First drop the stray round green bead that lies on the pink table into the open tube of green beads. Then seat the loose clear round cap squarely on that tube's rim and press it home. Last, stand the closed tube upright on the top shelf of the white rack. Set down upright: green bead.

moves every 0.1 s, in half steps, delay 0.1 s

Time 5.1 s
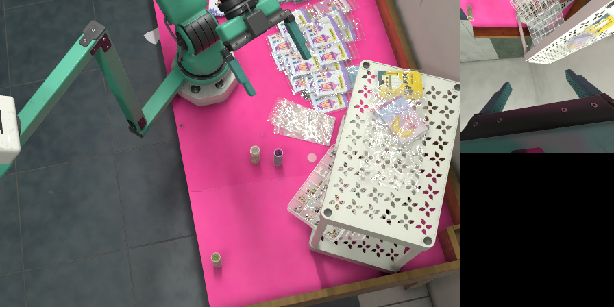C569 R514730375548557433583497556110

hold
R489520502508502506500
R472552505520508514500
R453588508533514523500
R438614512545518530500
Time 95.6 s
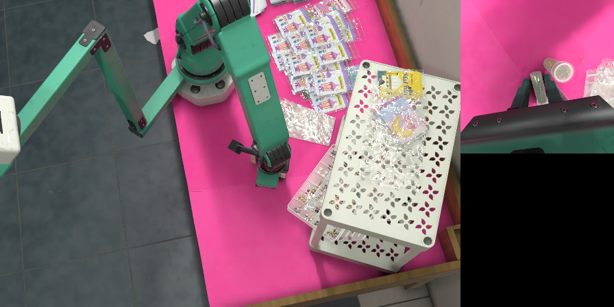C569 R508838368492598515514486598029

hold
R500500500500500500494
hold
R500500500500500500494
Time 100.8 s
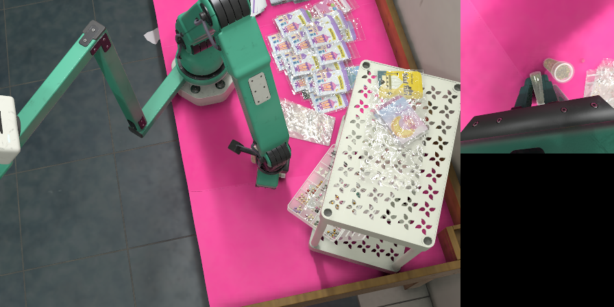C569 R508838368492598515514486598020

hold
hold
hold
hold
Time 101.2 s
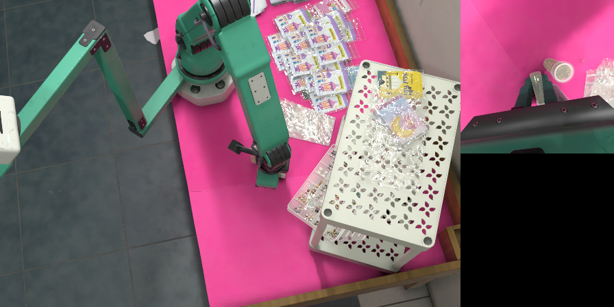C569 R508838368492598515514486598020

hold
hold
hold
hold
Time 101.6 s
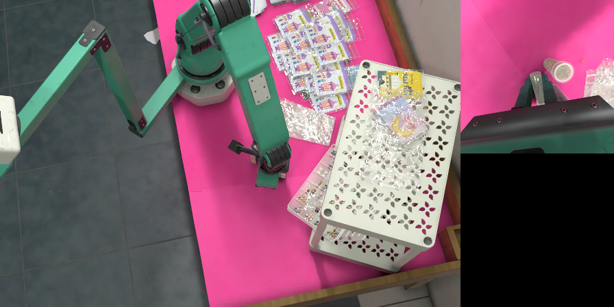C569 R508838368492598515514486598020

hold
hold
hold
hold
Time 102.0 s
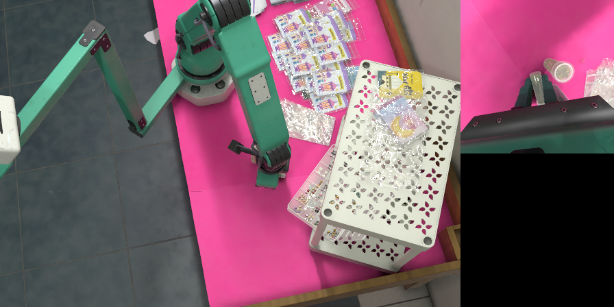C569 R508838368492598515514486598020

hold
hold
hold
hold
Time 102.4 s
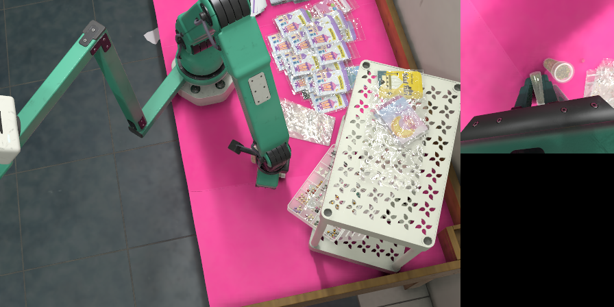C569 R508838368492598515514486598020

hold
hold
hold
hold
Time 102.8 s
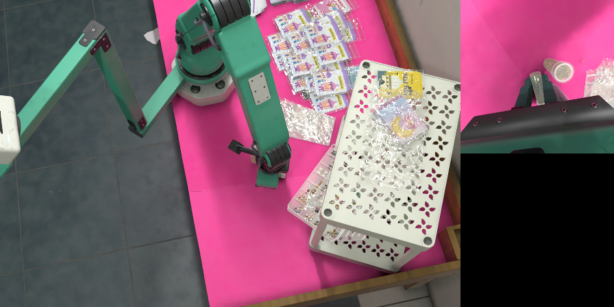C569 R508838368492598515514486598020

hold
hold
hold
hold
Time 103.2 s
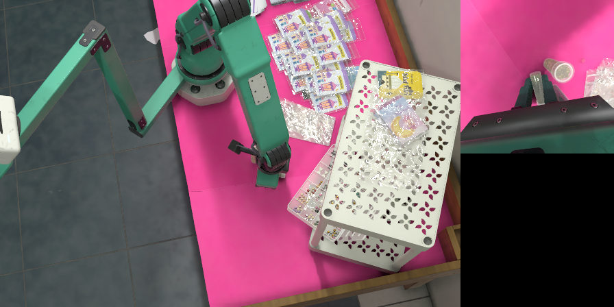C569 R508838368492598515514486598020

hold
hold
hold
hold
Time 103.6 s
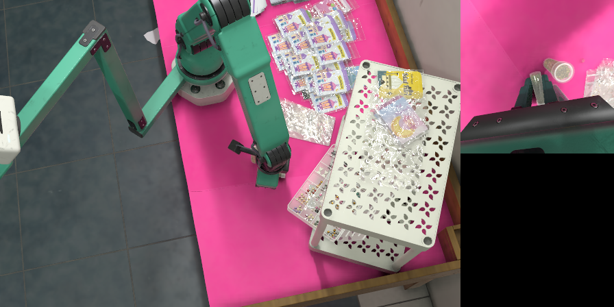C569 R508838368492598515514486598020

hold
hold
R503470495
R506440492
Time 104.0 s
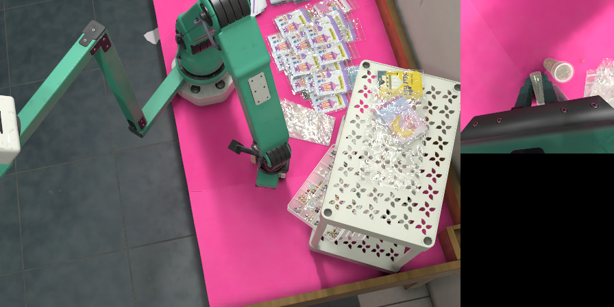C569 R508838368492598516514486598020

R508414486
R508406486
R509402484
R509400484498502499500
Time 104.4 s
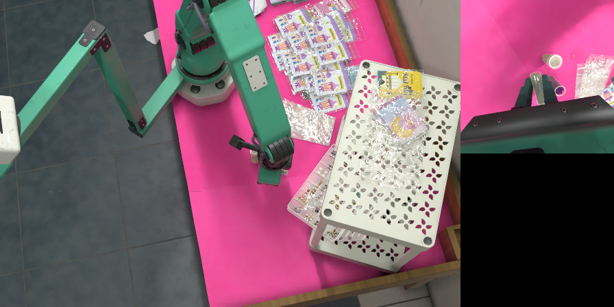C569 R509826366492598515514486598020

R513396482487508494500
R514392480474518489500
R517394480462526481500
R518398478454534475500
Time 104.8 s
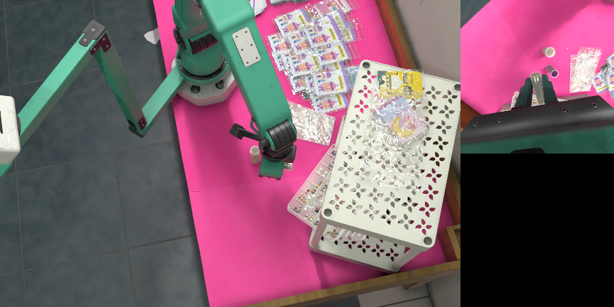C569 R511809363496600508519493598020

R521402478450536470500
R521402478451538465500
R521402478453536462500
R519402479454536458500
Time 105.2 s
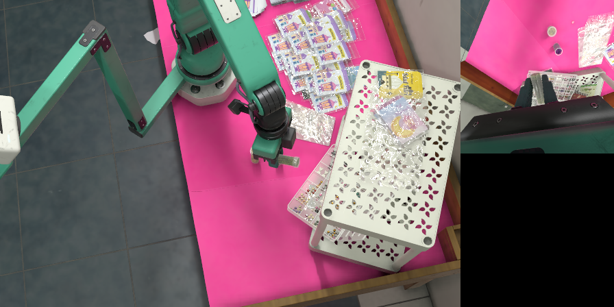C569 R514794359511597481538514591020

R519400479455536456500
R521398481457534453500
R521398481459532451500
R522398479459530447500
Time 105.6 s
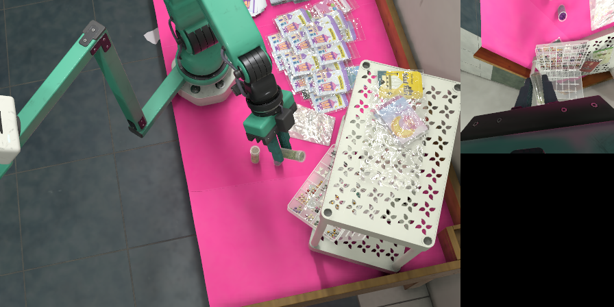C569 R517778356527585454560523577020

R526402477460526445500
R531406473462522443500
R540414464463518445500
R552422454463514445500
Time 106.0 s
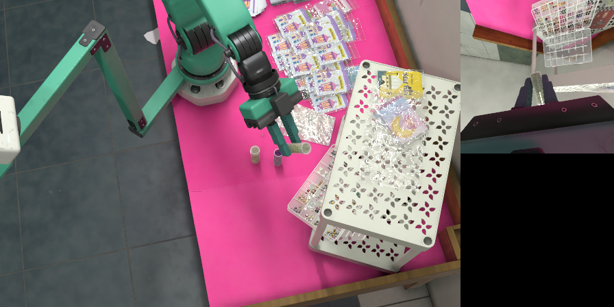C569 R522761351542559431577516561020

R571440438463508445500
R589460423464502447500
R602480411465498453500
R605496407469496461500
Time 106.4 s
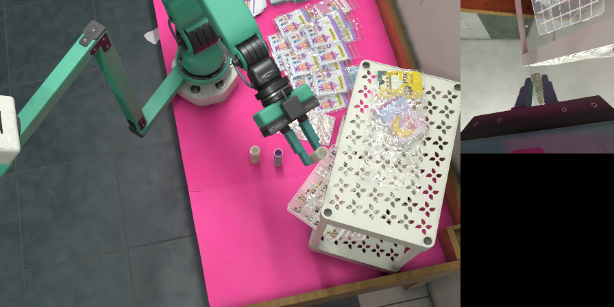C569 R532753342551534421582506557020

R588514417478496472500
R566524434485498482500
R539524459
R519516477
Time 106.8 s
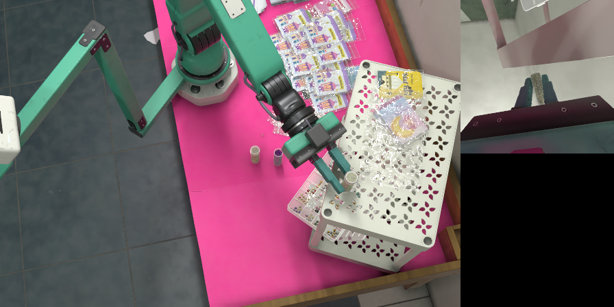C569 R546755329557516419582500557020

hold
R502502497
hold
hold
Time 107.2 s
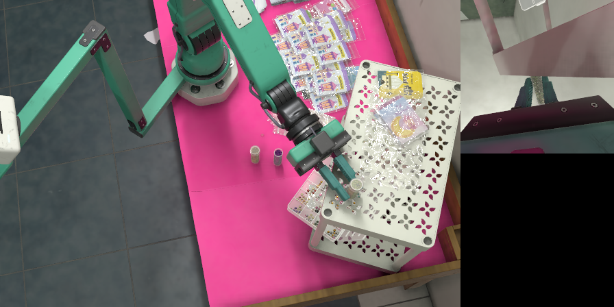C569 R547756327557515419582500558020

hold
hold
hold
hold
